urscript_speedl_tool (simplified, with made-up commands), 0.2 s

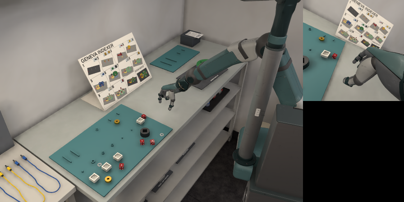R 62 870 1133, -20 97 -13, -62 -2 78, 37, tips 15 11 124, 15 83 126, 6 43 74. Base. Camera 960, 0 60 80, 100 1 0

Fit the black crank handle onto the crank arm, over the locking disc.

speedl(in_tool([0.168, -0.042, 0.065, 0.13, -0.26, -0.66]), a=5)
rq_move(152)
set_thumb([0.000, 0.000, 0.000])
set_index([0.000, 0.000, 0.000])
set_middle([0.000, 0.000, 0.000])
set_base([0.000, 0.000, 0.00])
